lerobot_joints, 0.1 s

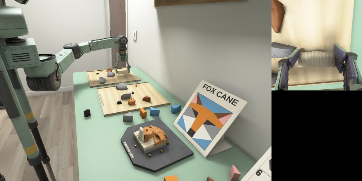R joints -61 98 84 72 -96 -98 98, 783 258 892, 0 0 -100, 94 -33 0, 86. Torso joints 611. Base. Camera 216 -781 1311, 50 74 -45, 83 -55 2
{"j1.pos": -61.3, "j2.pos": 98.3, "j3.pos": 84.3, "j4.pos": 72.2, "j5.pos": -95.9, "j6.pos": -98.1, "j7.pos": 97.7, "grip.pos": 72, "t1.pos": 610.9, "forward.pos": 0.0, "left.pos": 0.0, "turn_left.pos": 0.0}

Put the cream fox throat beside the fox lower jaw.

{"j1.pos": -61.1, "j2.pos": 101.0, "j3.pos": 82.7, "j4.pos": 72.5, "j5.pos": -98.2, "j6.pos": -100.3, "j7.pos": 95.1, "grip.pos": 65, "t1.pos": 611.1, "forward.pos": 0.0, "left.pos": 0.2, "turn_left.pos": 0.0}
